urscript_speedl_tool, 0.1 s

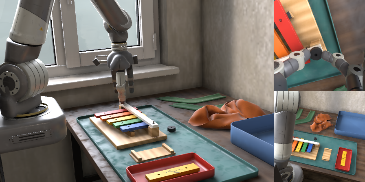R -73 350 1286, 0 100 0, 2 0 100, 21, tips 0 -31 175, 30 103 174, 0 14 175, -30 99 175. Camera 1197, -1 25 97, 100 5 0

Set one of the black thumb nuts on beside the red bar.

speedl(in_tool([-0.019, 0.003, 0.000, 0.01, 0.00, 1.27]), a=5)
rq_move(245)
set_thumb([0.000, 0.000, 0.000])
set_index([0.000, 0.000, 0.000])
set_middle([0.000, 0.000, 0.000])
set_ring([0.000, 0.000, 0.000])
